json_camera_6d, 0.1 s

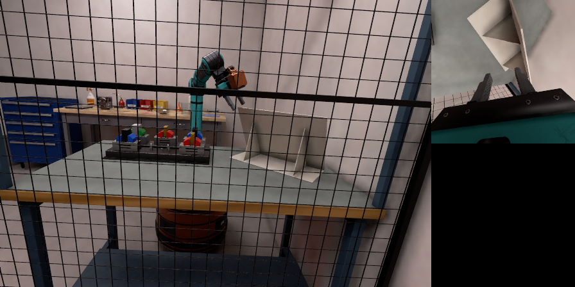R 105 -181 979, 52 84 13, 73 -52 44, 50. Base. Camera 346, 6 -97 -25
{"arm": {"position": [0.105, -0.181, 0.979], "rotation": [-0.438, 0.136, 0.888, 0.731, -0.522, 0.440], "gripper": 0.050}, "base": [0.000, 0.000, 0.000]}

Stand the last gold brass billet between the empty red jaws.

{"arm": {"position": [0.167, -0.186, 0.953], "rotation": [-0.469, 0.188, 0.863, 0.644, -0.596, 0.480], "gripper": 0.050}, "base": [0.000, 0.000, 0.000]}
